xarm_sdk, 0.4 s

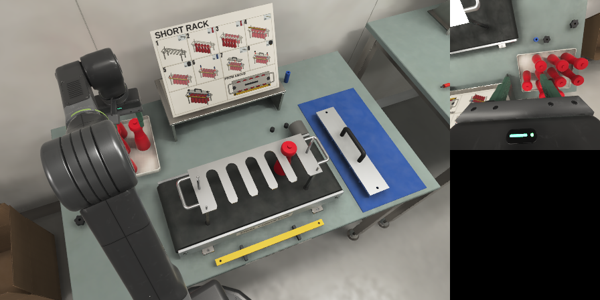R 630 -102 308, -1 0 -100, 26 97 0, 64. Base. Camera 40 -63 1082, 42 -26 -87, -51 -86 1
arm.set_servo_cartesian([629.6, -101.7, 308.3, -179.8, -0.4, 164.8])
arm.set_gripper_position(492)
base.move(0.0, 0.0, 0.0)

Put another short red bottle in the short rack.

arm.set_servo_cartesian([663.1, -52.5, 251.7, -180.0, 0.1, 170.0])
base.move(0.0, 0.1, 0.0)
